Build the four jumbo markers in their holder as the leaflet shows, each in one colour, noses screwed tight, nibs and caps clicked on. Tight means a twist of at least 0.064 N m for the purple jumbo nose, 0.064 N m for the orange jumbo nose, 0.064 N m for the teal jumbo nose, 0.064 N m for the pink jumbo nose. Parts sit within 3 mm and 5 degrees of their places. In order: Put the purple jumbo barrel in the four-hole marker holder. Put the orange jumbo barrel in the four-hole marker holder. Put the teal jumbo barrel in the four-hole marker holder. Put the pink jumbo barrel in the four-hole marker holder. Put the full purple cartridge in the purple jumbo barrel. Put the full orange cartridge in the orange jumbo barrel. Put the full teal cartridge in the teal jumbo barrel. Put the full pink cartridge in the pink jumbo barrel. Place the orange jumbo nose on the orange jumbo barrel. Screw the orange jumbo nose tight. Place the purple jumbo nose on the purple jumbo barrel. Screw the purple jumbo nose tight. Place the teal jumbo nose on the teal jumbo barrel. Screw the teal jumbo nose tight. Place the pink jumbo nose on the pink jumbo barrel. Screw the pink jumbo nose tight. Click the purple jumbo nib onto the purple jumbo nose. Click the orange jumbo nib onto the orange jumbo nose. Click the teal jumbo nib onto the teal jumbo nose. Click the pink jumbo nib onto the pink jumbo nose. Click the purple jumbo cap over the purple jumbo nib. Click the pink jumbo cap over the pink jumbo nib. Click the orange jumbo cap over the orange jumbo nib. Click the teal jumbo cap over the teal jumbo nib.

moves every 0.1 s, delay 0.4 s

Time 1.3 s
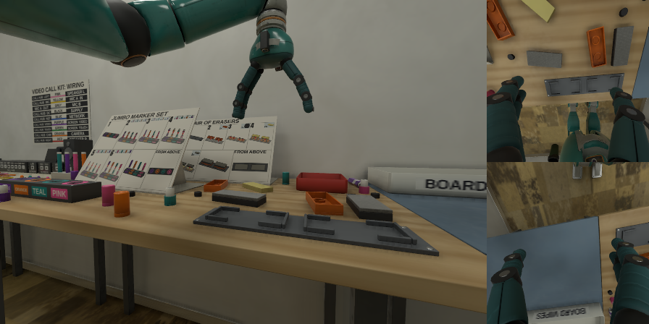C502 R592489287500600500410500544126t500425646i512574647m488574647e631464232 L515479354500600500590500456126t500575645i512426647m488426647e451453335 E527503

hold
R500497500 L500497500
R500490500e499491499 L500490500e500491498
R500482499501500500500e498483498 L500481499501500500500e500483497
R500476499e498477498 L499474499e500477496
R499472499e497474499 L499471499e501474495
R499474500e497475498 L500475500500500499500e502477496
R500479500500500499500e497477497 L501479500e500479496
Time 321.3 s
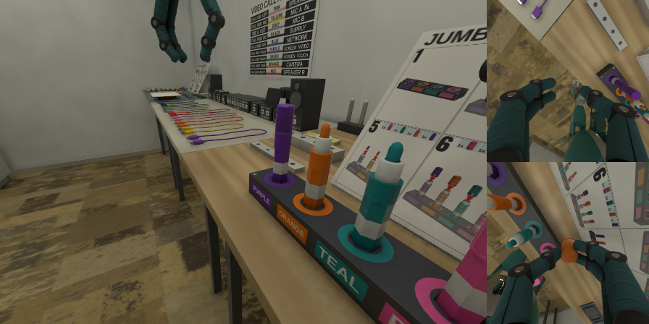C524 R558511288500600499600500504015t500484645i512516646m488516646e604446228 L479494349499600500594500467036t500527646i512474646m488474646e410441322 E540525

hold
R490495506
R479490511
R469485518
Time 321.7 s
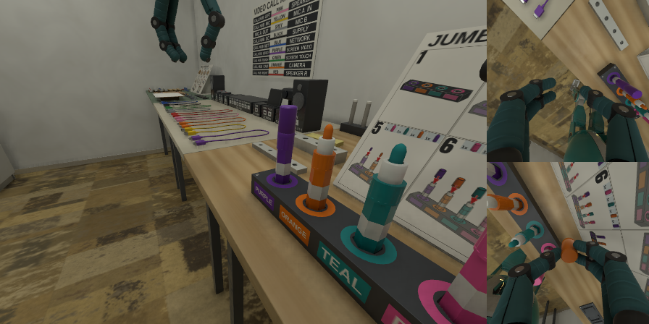C524 R558511288500600500600500504015t500484645i512516646m488516646e604446230 L479494349499600500594500467036t500527646i512474646m488474646e409441323 E540525

R462483523
R459482524
R460484522
R462488521
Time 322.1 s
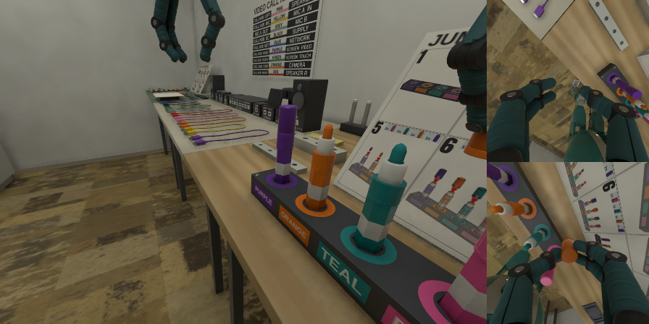C524 R552508292500600500600500504015t500484645i512516646m488516646e601445233 L479494349499600500594501467036t500527646i512474646m488474646e409441323 E540525

R467492519
R477499513
R487505507
R494508503
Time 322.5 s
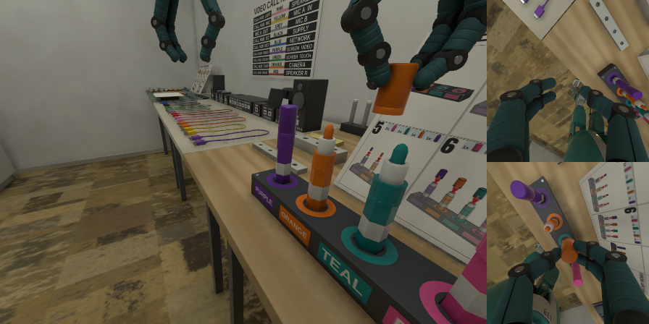C524 R535500302500600499600500504015t500484645i512516646m488516646e587442246 L479494349499600500594501467036t500527646i512474646m488474646e409441323 E540525

R498508501
R500507500
R500505499
R500503499
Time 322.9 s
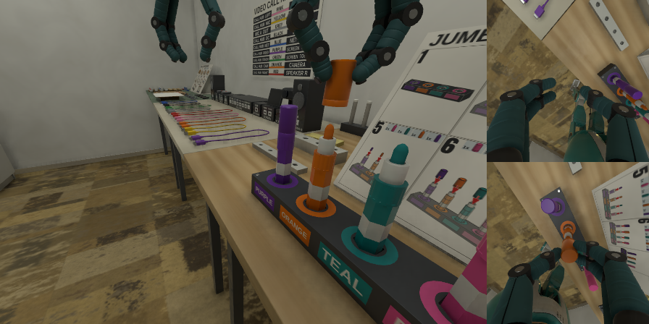C524 R526501307500600499600500504015t500484645i512516646m488516646e577442252 L479494349499600500594501467036t500527646i512474646m488474646e409441323 E540525

hold
hold
hold
hold
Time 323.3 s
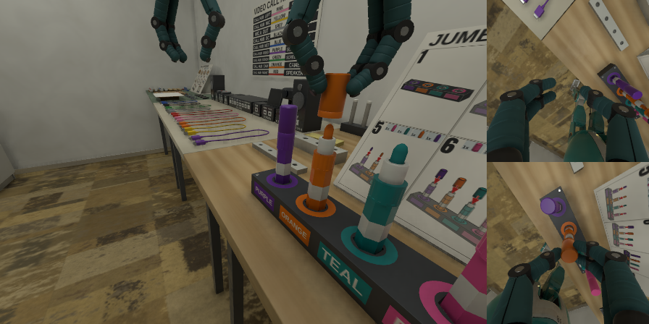C524 R525503307500600500600500504015t500484645i512516646m488516646e577443252 L479494349499600500594501467036t500527646i512474646m488474646e409441323 E540525

R500501500
R500503499500500499500
R500505499501500498500e498496500
R500506499
R501506499500500499500
R501506500500500499500
R500506500
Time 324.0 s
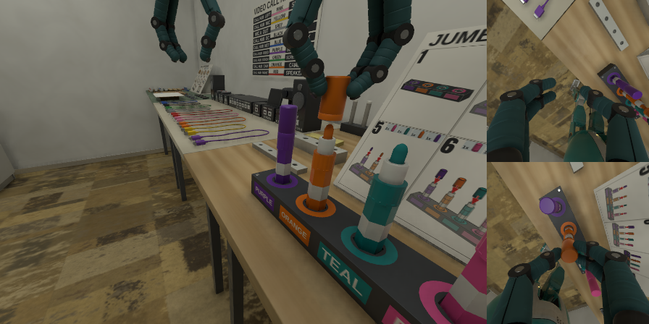C524 R525504306500600500600500504015t500484645i512516646m488516646e577444253 L479494349499600500594501467036t500527646i512474646m488474646e409441323 E540525

R499506500
R500506500
R500506500
R500506500
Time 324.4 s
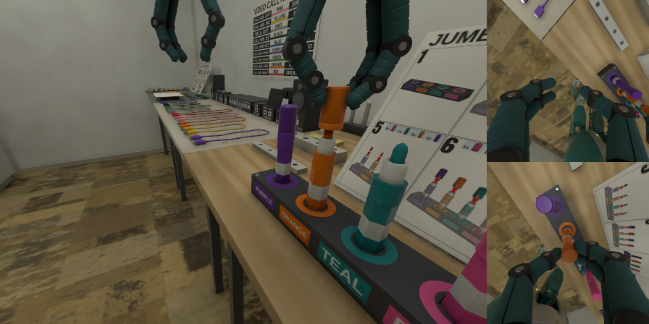C524 R526506306502600501600497504015t500484645i512516646m488516646e576443253 L479493349499600500594501467036t500527646i512474646m488474646e409441323 E540525

R499505500
R499504500
R500503500
hold
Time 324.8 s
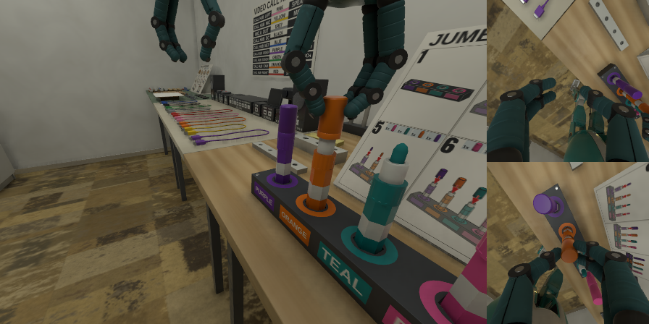C524 R526509306503600501600497504015t500484645i512516646m488516646e577445253 L479493349499600500594501467036t500527646i512474646m488474646e409441323 E540525

hold
hold
R500501499t500519491i500485494m500485494
R500503499t500520491i500484494m500484494
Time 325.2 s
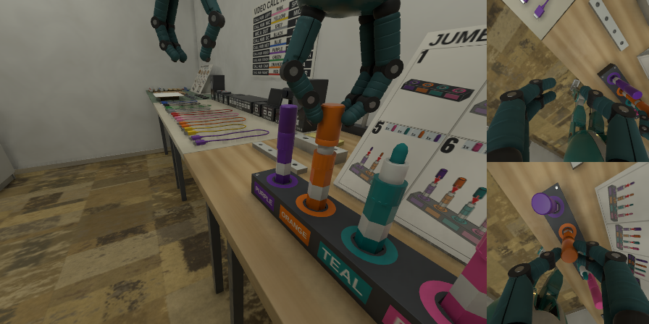C524 R525511306503600501600497504015t500484645i512516646m488516646e576446253 L479493349499600500594501467036t500527646i512474646m488474646e409441323 E540525

R500504500
R500504500
R500504501
R500505501
R500505500
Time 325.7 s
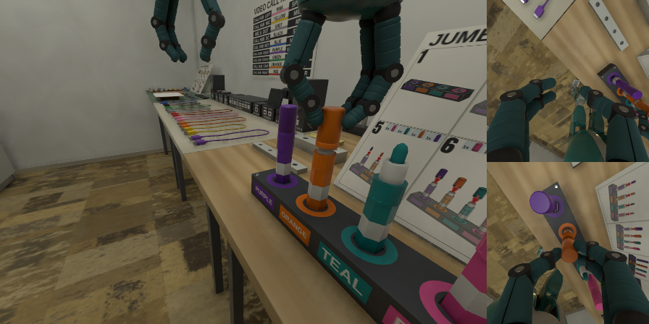C524 R525512306503600501600497504015t500484645i512516646m488516646e577446253 L479493349499600500594501467036t500527646i512474646m488474646e409441323 E540525

R500504500
R500506500
R500508499
R501508499
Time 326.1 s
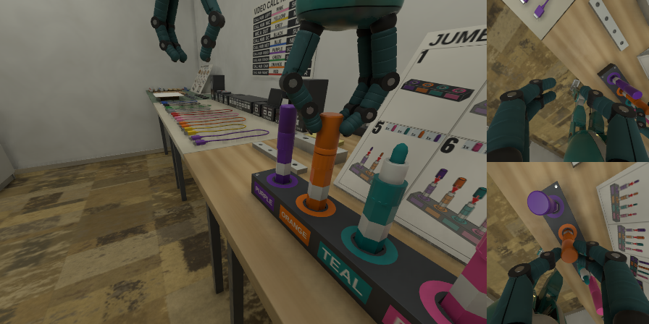C524 R525514306503600501600497504015t500484645i512516646m488516646e577447254 L479493349499600500594501467036t500527646i512474646m488474646e409441323 E540525

R501507499
hold
hold
Rt500517493i500486495m500487495
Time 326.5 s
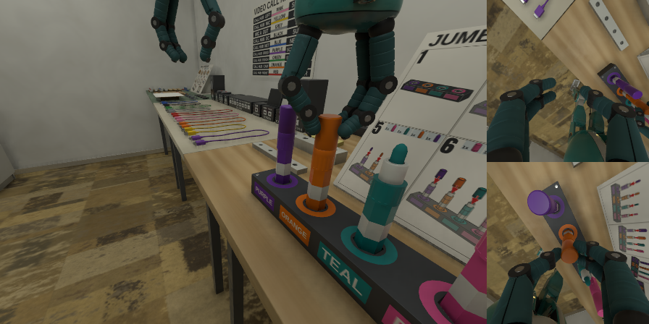C524 R525514306503600501600497504015t500484645i512516646m488516646e577447254 L479494349499600500594501467036t500527646i512474646m488474646e409441323 E540525

R501505500t500507497i500494498m500494498
R501499500t500499500i500501500m500501500
R501493499t500498500i500502500m500502500
R502488496500502500500t500498500i500503500m500503500
R503486491500505500500t500497500i500504500m500503500
R509487478500510500500t500489500i500510500m500510500
R517488465500514500500i500509500m500510500
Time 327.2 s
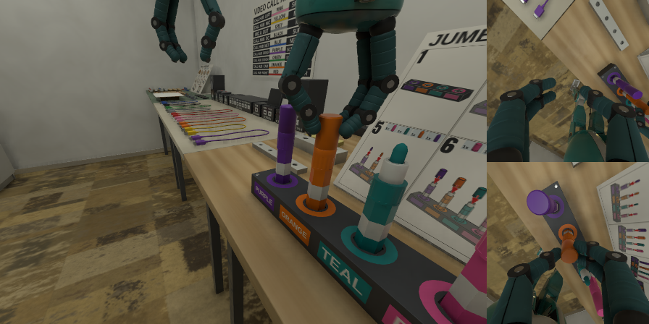C524 R525514306503600501600497504017t500483645i512517646m488516646e577447254 L479494349499600500594501467036t500527646i512474646m488474646e409441323 E540525

R525490459500517501500i500507500
R530492457500519501500
R534495459500520500500e534489463
R536497461499520500500e532490460
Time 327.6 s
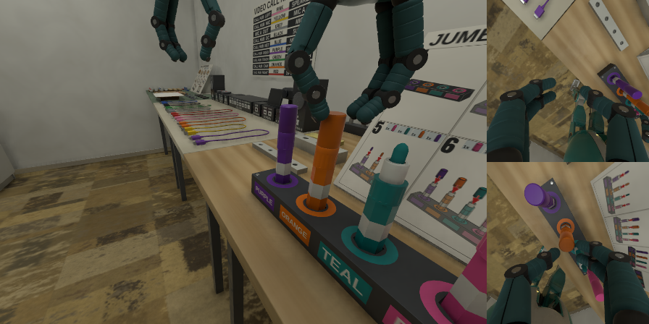C524 R527509301503600501600497496027t500478645i512522646m488521646e581443250 L479493349500600500594500467036t500527646i512474646m488474646e409441323 E540525

R537498462499520500500e531493457
R537498464499519500500e528496456
R536497466500519500500e524497455
R537497468500519500500e522497451
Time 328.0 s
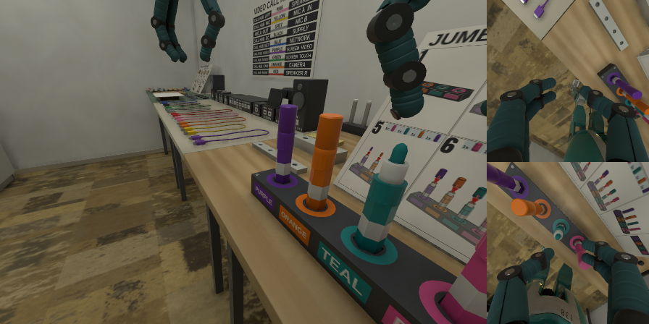C524 R540505283502600502595498469041t500470645i512529646m488529646e596438236 L479493349499600500594500467036t500527646i512474646m488474646e409441323 E540525

R539499469499519501500e518501452
R540498470499519500500e516501448
R543501470499520500500e512504448
R544500471500520500500e507504448
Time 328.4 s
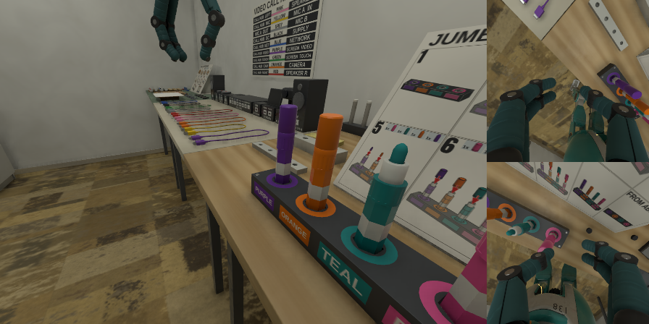C524 R556503267502600501582499442042t500470645i512529646m488529646e609435216 L479493349500600500594500467036t500527646i512474646m488474646e409441323 E540525

R544501472500519500500e504505448
R543500474500519500500e501507453
R544500474500519500500e497506457
R546502474499519500500e495504460
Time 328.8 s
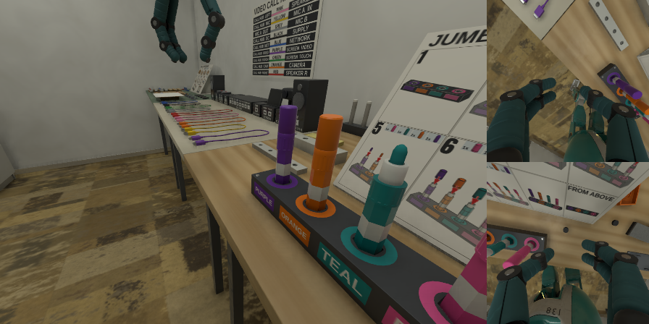C524 R574503254501600500561499421042t500470645i512529646m488529646e616437193 L479494349499600500594500467036t500527646i512474646m488474646e409441323 E540525

R547503475499519500500
R547502477500519499500
R548506477500519499500
R549507479500519499500
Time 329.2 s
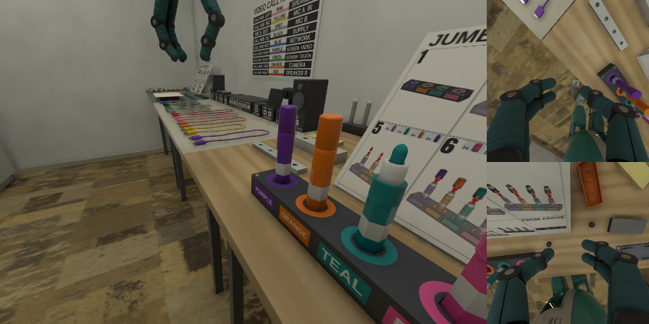C524 R594503242501600501535500406042t500470645i512529646m488529646e617439171 L479493349500600500594500467036t500527646i512474646m488474646e409441323 E540525

R549507480500519500500
R549506480500520500500
R548507482500519499500
R548509485500519499500
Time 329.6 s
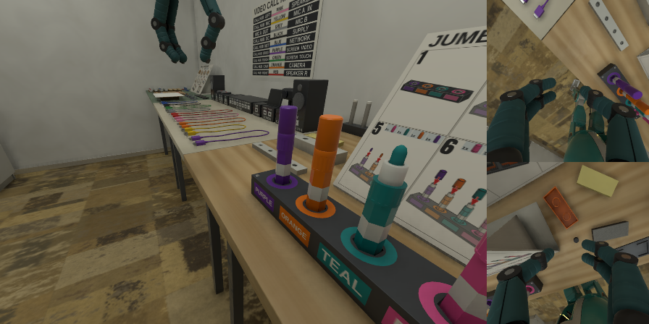C524 R615505232501600500507500400042t500470645i512529646m488529646e614442157 L479494349499600500594500467036t500527646i512474646m488474646e409441323 E540525

R548511487500519500500
R548513488500519500500
R547515488499519499500e506503515
R546516487499520499500
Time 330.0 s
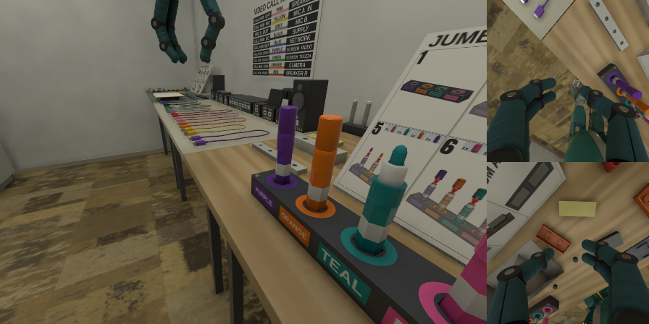C524 R636508223500600500477500403042t500470645i512529646m488529646e613444152 L479494349499600500594500467036t500527646i512474646m488474646e409441323 E540525

R545517489500520499500
R543522490500519499500
R539530493500519499500
R534535494500518499500
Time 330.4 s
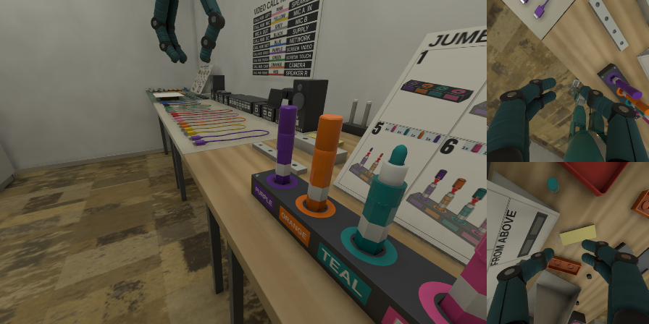C524 R657514217499600499450499414042t500470645i512529646m488529646e615446157 L479494349499600500594501467036t500527646i512474646m488474646e409441323 E540525

R523533496500515499500
R513528498500511499500
R507517499500506499500
R503508499
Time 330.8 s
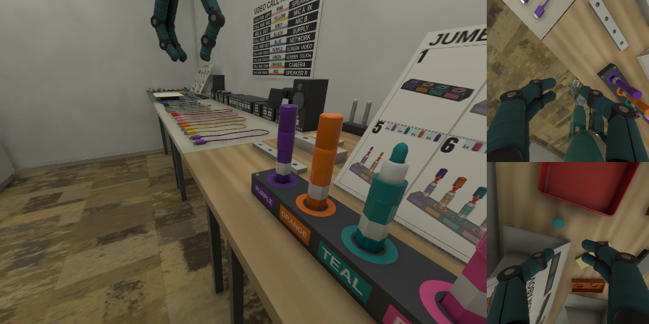C524 R676524213499600499426499432042t500470645i512529646m488529646e619451168 L479493349499600500594501467036t500527646i512474646m488474646e409441323 E540525

hold
R500501500500500500500
hold
hold
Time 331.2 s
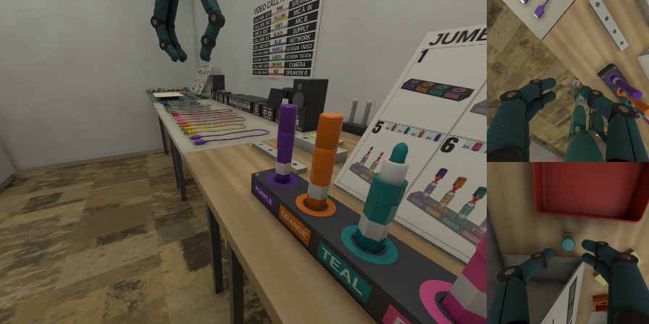C524 R684535212500600499416499446042t500470645i512529646m488529646e622459175 L479493349499600500594501467036t500527646i512474646m488474646e409441323 E540525

hold
R500505500
R500510499
R500513498501500500500
R501512498
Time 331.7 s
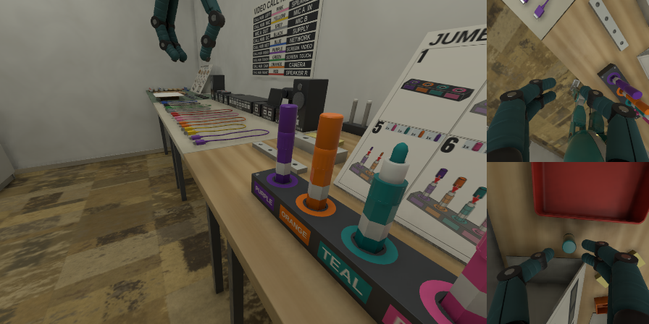C524 R684536211500600499416500446042t500470645i512529646m488529646e622459175 L479493349499600500594501467036t500527646i512474646m488474646e409441323 E540525

R500509498
R500505499
hold
hold
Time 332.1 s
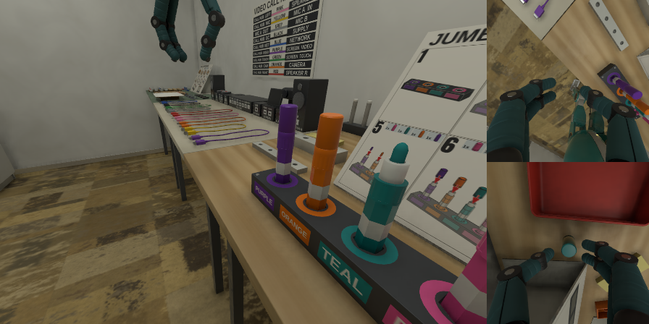C524 R684540211500600500416500446042t500470645i512529646m488529646e622461175 L479493349499600500594501467036t500527646i512474646m488474646e409441323 E540525

R500500500
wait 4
R500500499
hold
hold
hold
Rt500508500i500492500m500492500
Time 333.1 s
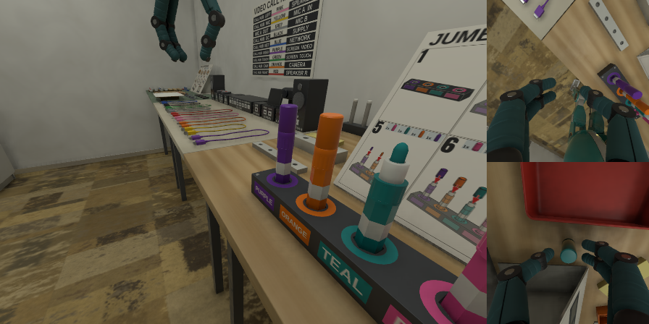C524 R684542211500600500416500446042t500470645i512529646m488529646e622462175 L479493349499600500594501467036t500527646i512474646m488474646e409441323 E540525

Rt500511500i500488500m500489500
Rt500511500i500488500m500489500
Rt500511500i500488500m500489500
Rt500501500i500499500m500499500
Rt500506497i500497498m500495498
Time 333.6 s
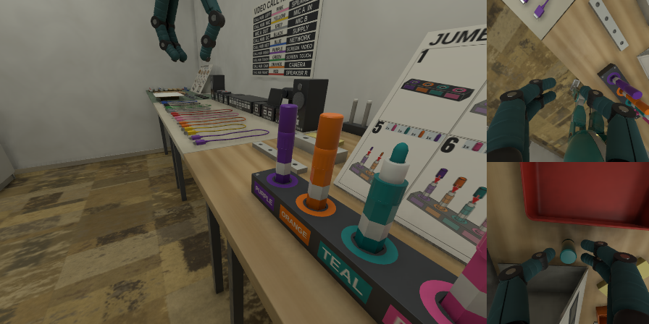C524 R684542210500600500416500446034t500474645i512525646m488525646e622462175 L479493349499600500594501467036t500527646i512474646m488474646e409441323 E540525

Rt500513494i500493496m500490496
Rt500515493i500490496m500487495
R500497500t500511496i500493498m500489496
R500491500t500509497i500494498
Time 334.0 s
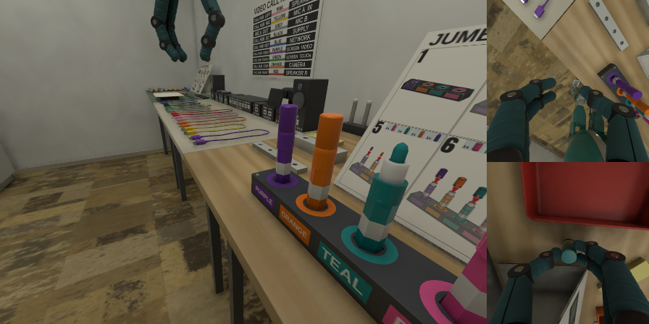C524 R684542210500600500416500446019t500481646i512516647m488519647e622462175 L479493349499600500594501467036t500527646i512474646m488474646e409441323 E540525

R498479500500497500500
R495465500500492500500
R489455502500488500500m500490497
R481451506500486500500
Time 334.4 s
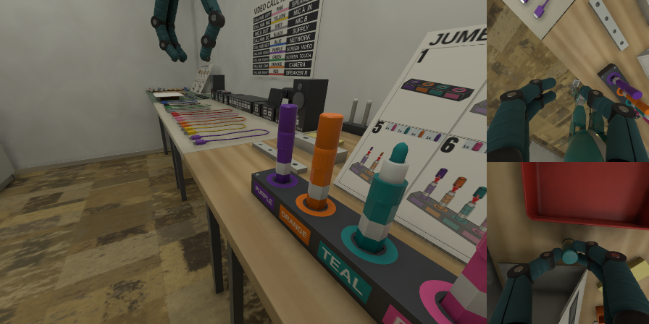C524 R684541210500600500416500446015t500484644i512514645m488518646e622462175 L479493349499600500594501467036t500527646i512474646m488474646e409441323 E540525

R474453509500486501500e491475482 Le500500500
R469459511499486501500t500511496i500493498m500488496
R464466513499485501500t500513495i500492498m500487496
R461470514500485500500t500515494i500491497m500486495
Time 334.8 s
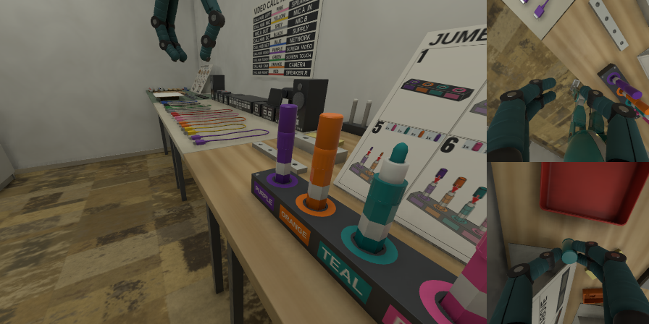C524 R680525211500600500424501435016t500483645i512514645m488518646e620455170 L479493349499600500594501467036t500527646i512474646m488474646e409441323 E540525

R459475515500486501500
R456481517500486501500t500514494
R454484519500486501500
R453485519500486501500
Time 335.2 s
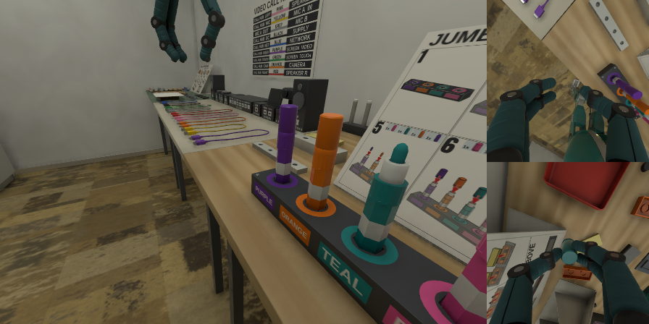C524 R666508216500600500440500420015t500484644i512514646m488518646e617446161 L479494349499600500594501467036t500527646i512474646m488474646e409441323 E540525

R452487520500486501500
R451489521500486501500
R451491523500485501500e501492510
R451493525500485501500t500511495i500493497m500487495
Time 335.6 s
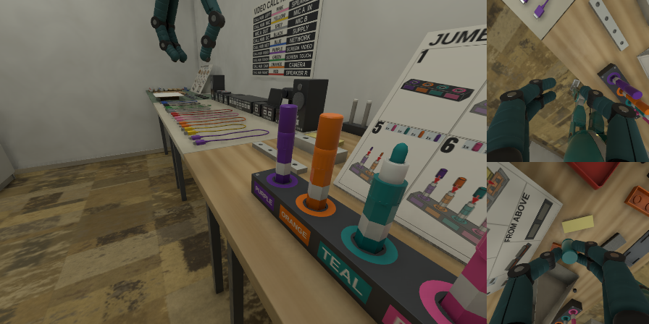C524 R646499224501600500459500409015t500484644i512514646m488518646e614443156 L479493349499600500594501467036t500527646i512474646m488474646e409441323 E540525

R453495526500486501500t500509497i500495498m500489496
R454496526500486501500
R455495526500486501500
R455496524500486501500e502490528
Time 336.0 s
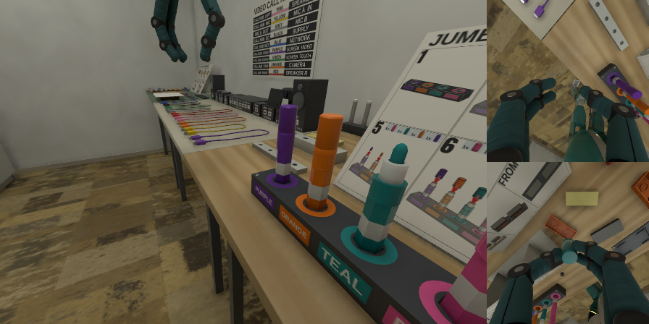C524 R625495233500600500480500402015t500484644i512514646m488518646e614440158 L479493349499600500594501467036t500527646i512474646m488474646e409441323 E540525

R454497524501485501500t500510496
R453496525501485500500
R454497525500486500500
R455499525500486501500
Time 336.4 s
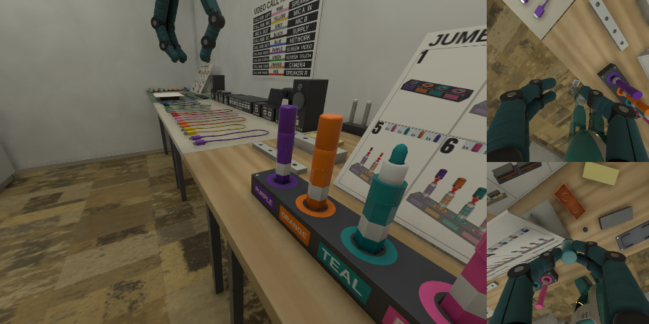C524 R604493244500600499501499400015t500483645i512514645m488518646e616438169 L479494349499600500594501467036t500527646i512474646m488474646e409441323 E540525

R454502526500486501500e493493544
R454503526500486500500e489492546
R455504528500486500500e487496548
R456504530501485501500e484499548
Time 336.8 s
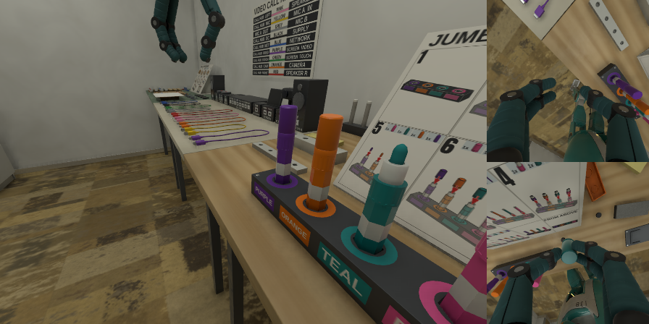C524 R584492255500600500523500403015t500483645i512514645m488518646e616434185 L479494349499600500594501467036t500527646i512474646m488474646e409441323 E540525

R458505531501485501500e480499547
R459506531500486501500t500511496m500489496e477501546
R459508532500486500500t500510496i500496499e474502544
R458511534501486500500
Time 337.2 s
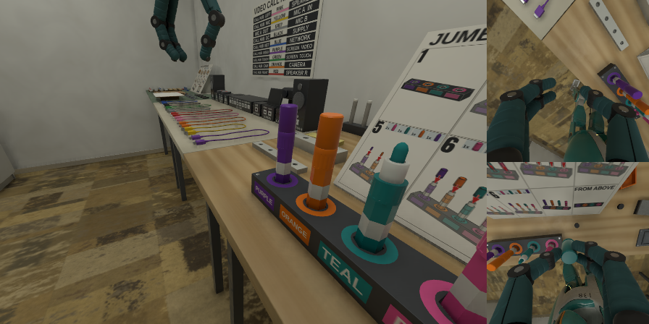C524 R564493267500600499544499410015t500483645i512514645m488518646e611431206 L479493349499600500594501467036t500527646i512474646m488474646e409442323 E540525

R463511532501487500500t500512495i500495498m500488495
R473512526501489501500t500511496i500495498m500489496
R484511518501492501500t500512495i500494498m500487495
R492509509t500510496i500495498m500489496
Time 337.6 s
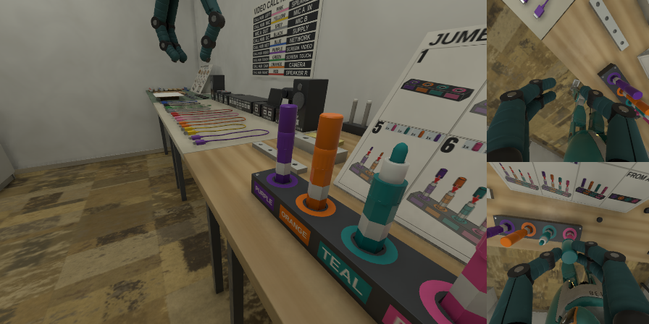C524 R545496281500600499563499422015t500483645i512514646m488518646e600431227 L479493349499600500594501467036t500527646i512474646m488474646e409441323 E540525

R498507503
R500506501
R500504500i500496499
hold
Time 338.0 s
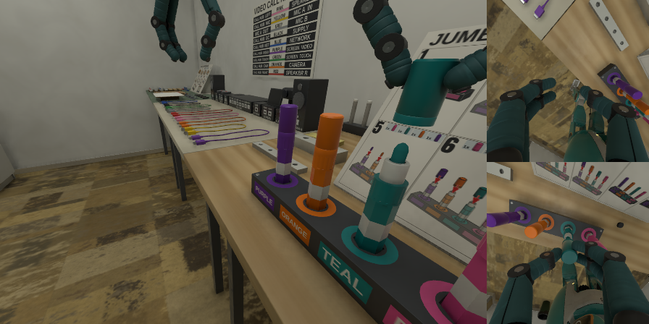C524 R534501291500600500573500432015t500484645i512514646m488518646e590435240 L479493349499600500594501467036t500527646i512474646m488474646e409441323 E540525

hold
R500500500500499500500
hold
R500500500500500500500
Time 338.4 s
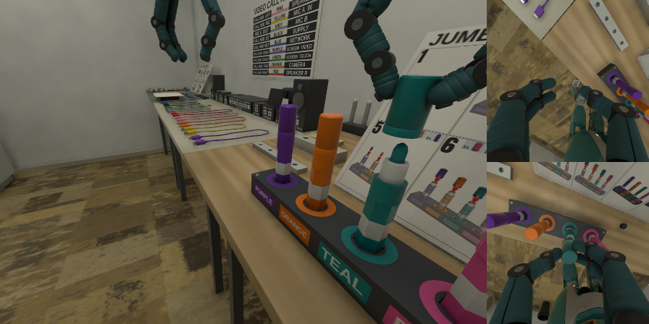C524 R534503291499600500573500432015t500483645i512514646m488518646e590437241 L479493349499600500594501467036t500527646i512474646m488474646e409441323 E540525

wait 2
R501500499
R501502499499500499500
R501503499498500498500
R501504499
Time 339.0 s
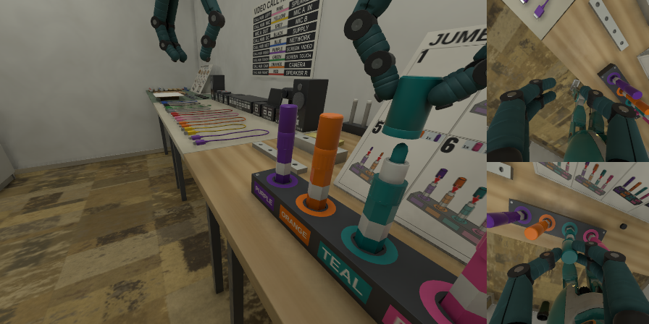C524 R534503291499600500574500432015t500483645i512514646m488518646e590437241 L479493349499600500594501467036t500527646i512474646m488474646e409441323 E540525

R501504499499500499500
R501505499499500499500
R501505499
R501505500
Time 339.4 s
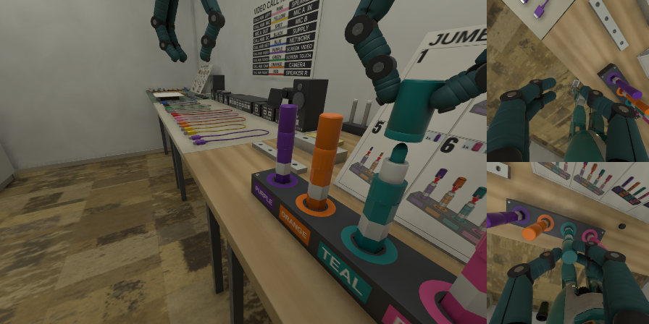C524 R534504291501600499574498432015t500483645i512514646m488518646e589437242 L479493349499600500594501467036t500527646i512474646m488474646e409441323 E540525

R500506500
R500507500
R500506500
R501506500
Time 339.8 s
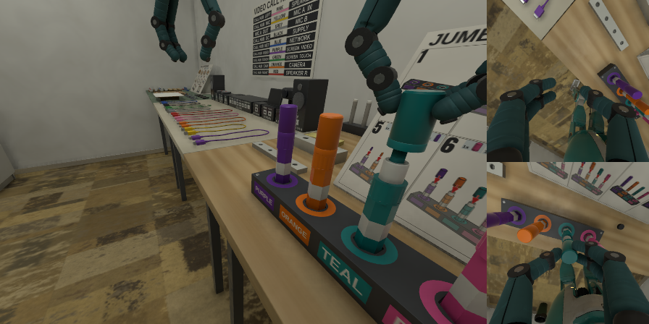C524 R535506290502600497574497432015t500483645i512514646m488518646e589438242 L479493349499600500594501467036t500527646i512474646m488474646e409441323 E540525

R501506500
R500506500
R500506499t500510496i500494498m500487495
R500499500t500512495i500491496m500485494
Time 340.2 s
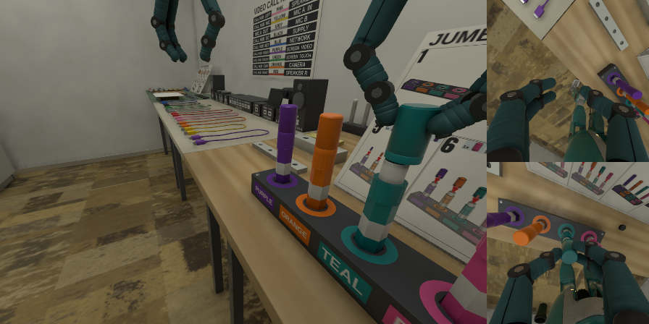C524 R535508290502600497574497432015t500484645i512514646m488518646e589439243 L479493349499600500594501467036t500527646i512474646m488474646e409441323 E540525

Rm500484494
Ri500491497
Ri500492497
hold
